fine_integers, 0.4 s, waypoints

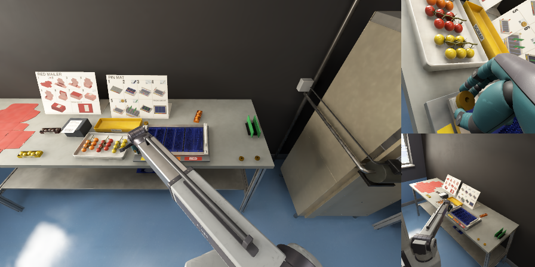R 633 552 69, -1 -1 -100, 76 64 -1, 25, tips 15 27 121, 24 67 123, 7 68 123, -8 29 72, -17 28 65. Base. Head 1 46. Camera 34 175 832, 70 2 -72, 3 -100 0
63328,55210,6946,-13222,-28462,169,2512,1462,2744,12115,2424,6667,12299,652,6846,12258,-787,2943,7240,-1728,2789,6544,0,0,0,252,8002

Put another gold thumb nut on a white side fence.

63457,55117,7149,-1498,-31309,50,3100,1458,2451,12114,2423,6866,12297,652,7148,12258,-773,2940,7182,-1621,2834,6562,-4,-8,3,268,8001
